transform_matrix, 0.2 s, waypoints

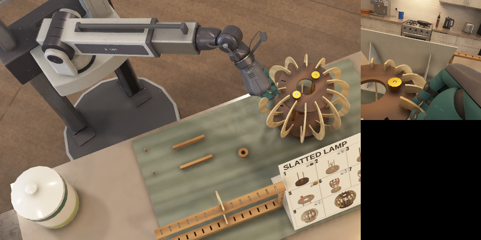R 642 450 1164, 28 41 -87, 90 -42 10, 2, tips 15 41 122, 23 58 122, 6 57 123, -7 29 64, -17 31 56. Base. Camera 1195 -48 2714, -39 12 -91, 57 81 -14
matrix: 0.322 0.903 0.283 0.642 0.811 -0.418 0.409 0.450 0.488 0.098 -0.867 1.164; gripper: 0.002; thumb: 0.015 0.041 0.122; index: 0.023 0.058 0.122; middle: 0.006 0.057 0.123; ring: -0.007 0.029 0.064; little: -0.017 0.031 0.056
base: 0.000 0.000 0.000

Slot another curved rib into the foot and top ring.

thumb: 0.015 0.040 0.121; middle: 0.006 0.056 0.122; ring: -0.008 0.029 0.064; little: -0.017 0.031 0.057
